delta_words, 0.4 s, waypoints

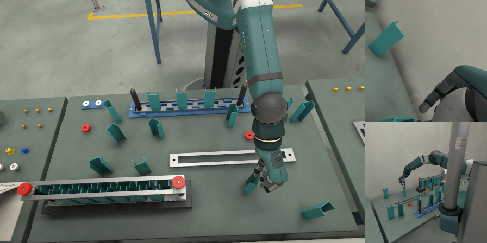R 201 623 161, -20 98 -9, 40 0 -92, 8, tips 15 30 125, 15 62 126, 6 44 75. Base. Camera 773, -4 86 50, 100 4 0

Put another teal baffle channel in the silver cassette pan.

R right 2 tipnear 7 ccw 15 tipleft 11 close 1t500500500i500500500m500500500 B500500500
